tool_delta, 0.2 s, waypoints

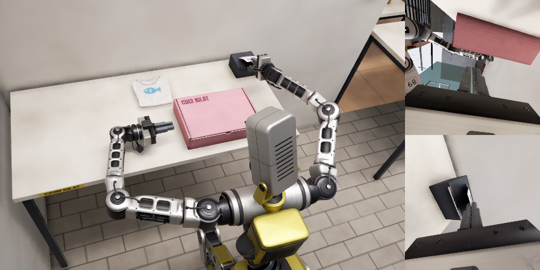R 349 1069 1370, -30 33 89, -11 -94 31, 0. L -27 1088 938, 94 1 34, -34 1 94, 10. Base. Camera 1196, 7 77 64, 100 -9 0

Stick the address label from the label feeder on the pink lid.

R502512491500500500500 L500500500499499501499 B500500500
